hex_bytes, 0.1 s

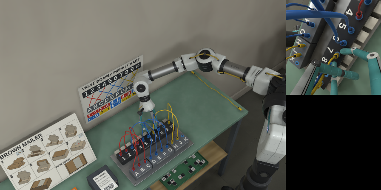R 34 1483 1079, 23 92 -32, -53 39 75, 56, tips 0 54 155, 20 15 201, -20 15 201. Base. Camera 1565, -1 74 67, 100 2 0

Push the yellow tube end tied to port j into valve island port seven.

800800800800800800B70800800800800800800800800800800800800
